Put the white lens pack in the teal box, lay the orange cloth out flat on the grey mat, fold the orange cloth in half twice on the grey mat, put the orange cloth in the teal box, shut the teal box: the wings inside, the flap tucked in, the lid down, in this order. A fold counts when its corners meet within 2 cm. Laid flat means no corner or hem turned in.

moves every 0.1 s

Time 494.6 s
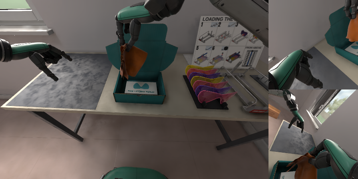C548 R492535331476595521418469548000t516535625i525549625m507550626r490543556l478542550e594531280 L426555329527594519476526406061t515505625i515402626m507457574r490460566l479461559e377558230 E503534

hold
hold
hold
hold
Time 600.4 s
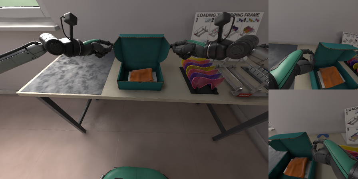C548 R543557352425564517515491599000t533578594i529610621m505540564r490538559l478537554e621545249 L473556355577564507502509400000t533422595i529390621m505460564r490463558l478463555e383538262 E503534

Re493523502
Re491525502
hold
R500499500e497506501
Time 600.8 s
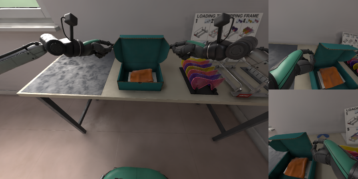C548 R543557352425564517515491599000t533578594i529610621m505540564r490538559l478537554e618555249 L473557356577564507502509400000t533422595i529390621m505460564r490463558l478463555e383538262 E503534

hold
hold
hold
R499499500 L501500500
R497499500 L503500500
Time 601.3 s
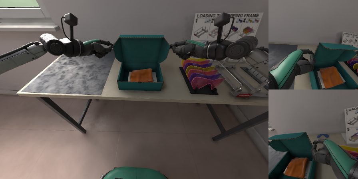C548 R542557352425564517515491599000t533578594i529610621m505540564r490538559l478537554e617555250 L473557356577564507502509400000t533422595i529390621m505460564r490463558l478463555e383538262 E503534

R496499500 L504500499
R495499500 L505500499
R495498500500500499500 L505500498
R494499499 L506500497
